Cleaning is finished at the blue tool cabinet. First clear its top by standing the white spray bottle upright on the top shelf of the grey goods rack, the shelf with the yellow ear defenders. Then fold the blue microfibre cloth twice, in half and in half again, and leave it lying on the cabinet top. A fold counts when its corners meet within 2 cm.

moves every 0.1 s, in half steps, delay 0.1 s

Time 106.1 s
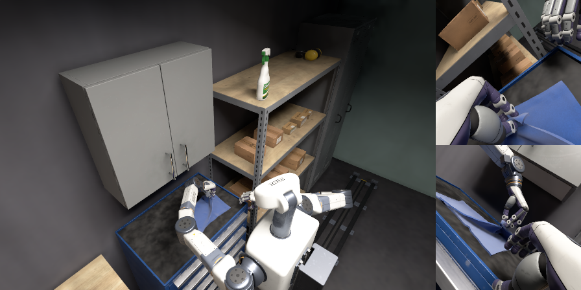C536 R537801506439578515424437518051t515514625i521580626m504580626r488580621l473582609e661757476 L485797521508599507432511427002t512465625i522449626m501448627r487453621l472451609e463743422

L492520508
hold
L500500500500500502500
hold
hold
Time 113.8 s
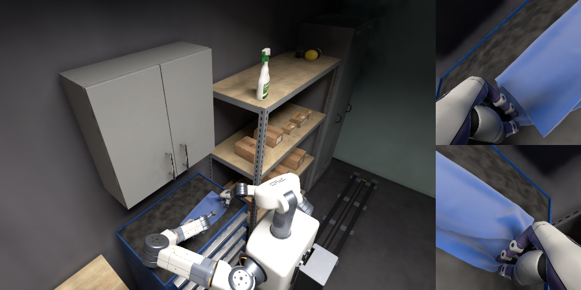C536 R506810513500600500425500567000t514539625i524551626m505553625r488547622l472549609e606781505 L459810463499600501575501434003t515465626i522447626m504447626r488453622l473451609e435723386

Lt505459479i498521490m501512494
R500502502i496480490 L500504500m501512494
R500492502t506539480 L500492500
R500478502 L500478498
R500466498 L499466496
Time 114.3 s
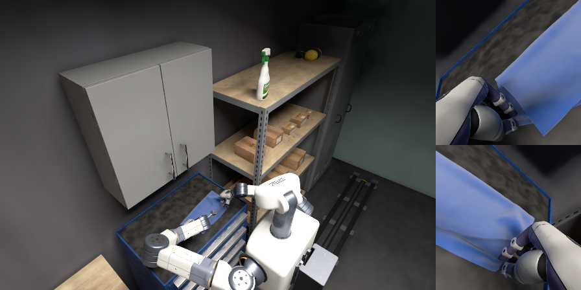C536 R506809513500600500425500567000t513540625i522553626m504554626r488547622l472549609e605781505 L459809463500600500575500433001t514462625i520446626m504447626r488453622l473451609e435722385

R503462493 L501462494
R502462491 L502462491
R502466491 L502466491e499472488
R501482496 L501482496
R500494500
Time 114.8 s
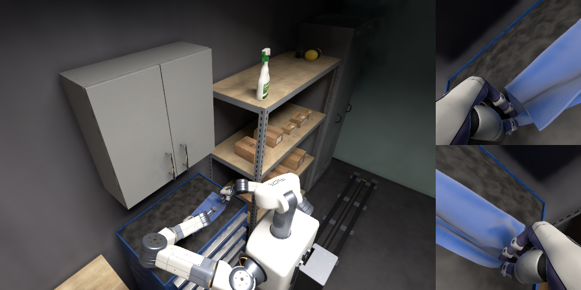C536 R507800512500600500425500567000t513540625i522553626m504554626r488547622l472549609e603779507 L459800462500600500575500434001t514462625i520446626m504447626r488453622l473451609e435717382

hold
hold
hold
R499474496502500502500 L501474494502500502500
R498448492505500505500 L502446489503500503500
